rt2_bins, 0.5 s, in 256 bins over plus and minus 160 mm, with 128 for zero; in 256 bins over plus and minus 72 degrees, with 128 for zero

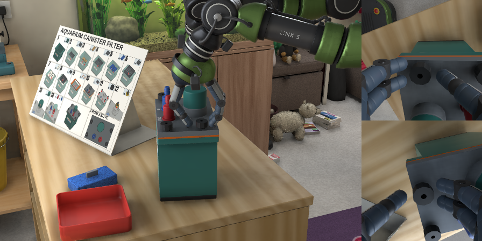R 636 -105 211, 6 12 -99, 4 99 13, 34, tips 0 -26 145, 12 25 146, -12 25 146. L 628 73 211, -12 -5 -99, 99 -8 -12, 34, tips 0 26 146, 12 -25 147, -12 -25 146. Base. Camera 666 1128 672, 0 -92 -40, -100 0 -2

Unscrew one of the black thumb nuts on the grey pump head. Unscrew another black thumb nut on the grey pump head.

0 128 128 128 128 128 131 231 128 143 123 128 116 125 128 116 125 128 128 127 128 128 131 213 128 123 128 128 133 128 128 132 128 128 128 128
